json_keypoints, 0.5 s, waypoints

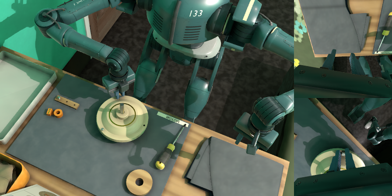R 334 -121 73, -1 -1 -100, -84 55 0, 13. L 401 363 191, 0 0 -100, -26 -97 0, 40. Base. Camera 938 228 1104, -51 -20 -83, -42 91 4
{"right": {"points": [334.4, -119.9, 192.7, 347.6, -130.4, 72.7, 319.6, -112.2, 72.7]}, "left": {"points": [401.1, 363.1, 310.7, 393.1, 333.6, 190.8, 408.6, 391.9, 190.6]}, "base": [0.0, 0.0, 0.000]}

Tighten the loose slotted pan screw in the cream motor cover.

{"right": {"points": [332.6, -116.9, 191.5, 334.1, -130.8, 71.5, 328.4, -104.3, 71.5]}, "left": {"points": [401.1, 363.2, 310.7, 393.1, 333.7, 190.8, 408.6, 392.0, 190.6]}}
